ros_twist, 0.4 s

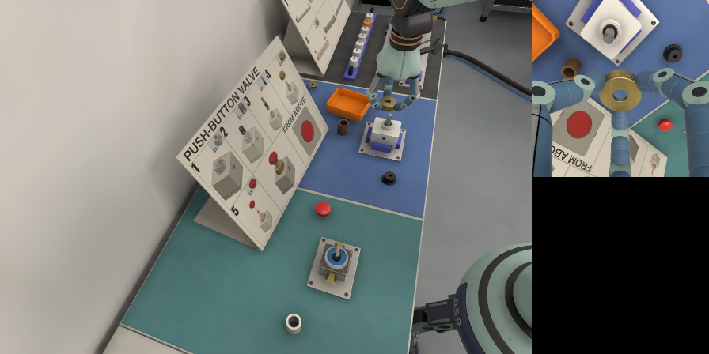R 207 -421 170, 1 0 -100, 6 100 1, 31, tips 0 -23 146, 20 12 145, -20 11 146. Base. Camera 391 218 723, 12 -59 -80, -99 -9 -8

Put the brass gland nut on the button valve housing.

twist: {linear: {x: -0.047, y: -0.060, z: -0.001}, angular: {x: 0.00, y: 0.00, z: 0.00}}
gripper: {position: 0.016}
thumb: {thumb_x: 0.000, thumb_y: 0.000, thumb_z: 0.000}
index: {index_x: 0.000, index_y: 0.000, index_z: 0.000}
middle: {middle_x: 0.000, middle_y: 0.000, middle_z: 0.000}
cmd_vel: {linear: {x: 0.000, y: 0.000}, angular: {z: 0.000}}
